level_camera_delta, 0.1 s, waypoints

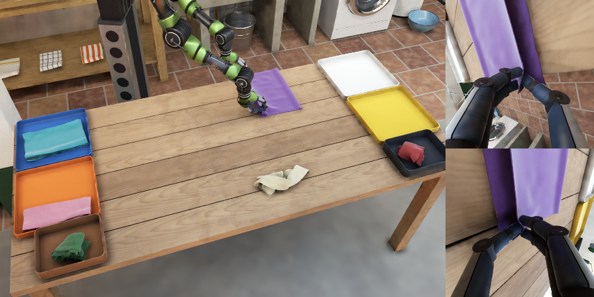R 183 1360 1486, 64 73 22, 69 -68 24, 0, tips 0 -5 146, 12 7 147, -12 7 148. L 105 1361 1765, 67 73 -13, -72 68 14, 0, tips 0 8 146, 12 -4 147, -12 -5 147. Base. Camera 1393, 0 74 67, 100 0 0

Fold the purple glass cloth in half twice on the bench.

R493501497501500500500t500509496i500492497m500492497 L493501498500500500500t500496499i500505498m500503499 B500500500
